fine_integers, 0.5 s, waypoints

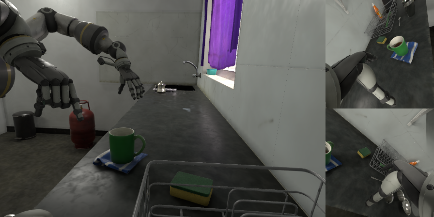R 570 -20 1032, 1 0 -100, 99 -17 1, 60, tips 13 -11 103, 13 88 104, 6 36 62, -8 33 55, -18 32 50. L 611 375 1002, -1 0 -100, -70 71 0, 81, tips 13 22 97, 17 -98 100, 3 -101 99, -11 -102 95, -24 -98 77. Camera 799 -380 1141, -6 97 -24, 100 7 2
57013,-1995,103203,23999,20195,52,6032,1275,-1070,10319,1306,8814,10416,560,3630,6185,-787,3347,5540,-1821,3250,4997,61131,37454,100202,11928,-28997,-27,8060,1296,2189,9668,1736,-9813,10007,330,-10064,9864,-1069,-10158,9506,-2367,-9826,7750

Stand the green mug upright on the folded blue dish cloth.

done
